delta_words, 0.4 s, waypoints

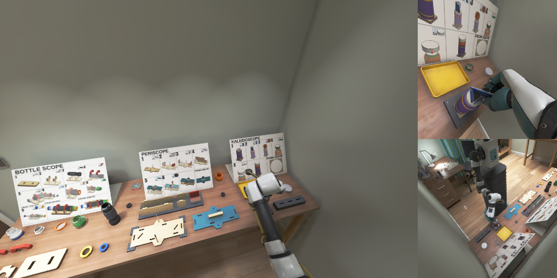R 309 623 458, 6 100 6, 72 -8 69, 0, tips 17 39 124, 25 54 125, 5 43 120, -10 43 56, -22 42 51. Base. Camera 1572, 0 54 84, 100 0 0

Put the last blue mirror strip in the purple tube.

R up 4 away 1 tipaway 0t499519493i496488495m500500500r500499500l501500500 B500500500
